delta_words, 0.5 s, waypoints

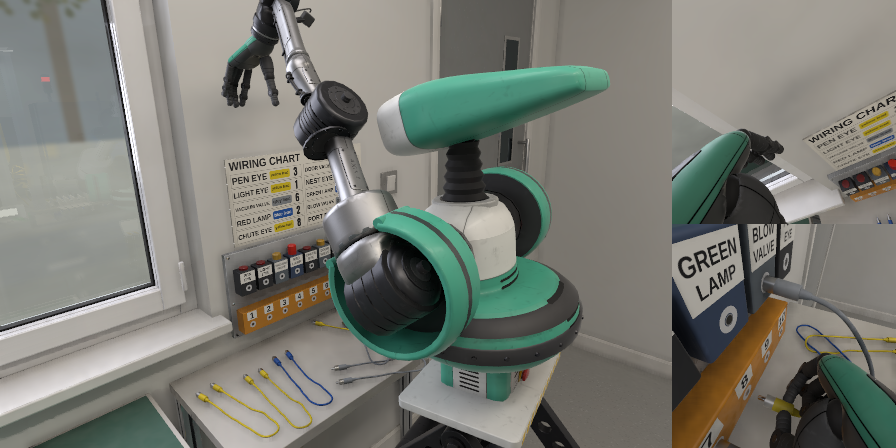R 53 581 1274, -42 87 28, 71 12 69, 0, tips 18 38 105, 18 60 107, 6 45 63, -10 43 56, -22 42 51. L -178 -24 983, -2 100 2, 79 3 -61, 96, tips 15 12 123, 21 -106 124, 4 -106 125, -13 -107 122, -28 -104 102. Base. Camera 666, -1 27 96, 100 5 0

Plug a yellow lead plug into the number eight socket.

R right 0 tipright 1t502515491i503486493m500500500r500500500l500500500 L right 0 B500500500
